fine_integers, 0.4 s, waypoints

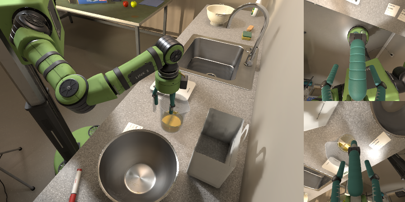R 473 -458 187, 5 3 -100, -86 -51 -6, 66. L 345 -56 450, 0 0 -100, 0 -100 0, 102. Camera 274 -881 673, 22 67 -71, 95 -31 0
47288,-45759,18723,-26881,15232,-406,6620,34549,-5617,44976,31402,35,1,10200

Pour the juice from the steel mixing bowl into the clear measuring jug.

47135,-45908,13062,-26894,15228,-398,6423,34550,-5643,44975,31406,27,5,10200
